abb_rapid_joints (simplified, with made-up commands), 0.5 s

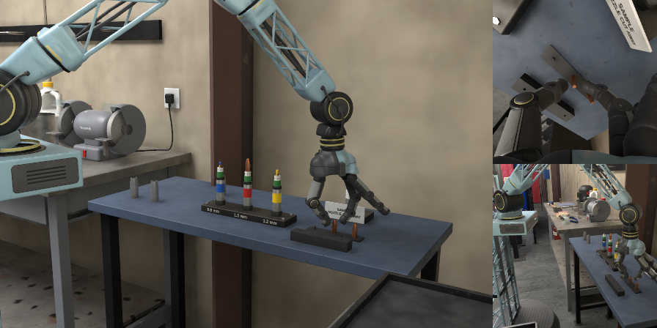R joints 37 49 6 90 -8 37 6, 701 -409 49, 6 -5 -100, 84 -54 8, 22, tips 0 -24 176, 30 125 157, 0 22 178, -30 122 160. Torso joints 560. Camera -339 -1160 449, 68 70 -20, 72 -69 0
MoveAbsJ [36.7,49.0,6.3,90.3,-8.4,36.8,6.3], v10, fine, tool0;
g_MoveTo 22.4;
Set_thumb [0.0,-23.6,176.0];
Set_index [30.3,124.7,157.0];
Set_middle [0.0,22.2,178.2];
Set_ring [-30.3,121.7,159.7];
Set_torso [560.0];

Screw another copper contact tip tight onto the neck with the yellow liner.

MoveAbsJ [36.6,50.0,6.1,90.4,-8.5,35.6,6.4], v30, fine, tool0;
g_MoveTo 7.7;
Set_thumb [0.0,-15.6,175.7];
Set_index [30.3,124.7,156.0];
Set_middle [0.0,14.0,177.9];
Set_ring [-30.3,124.7,156.7];
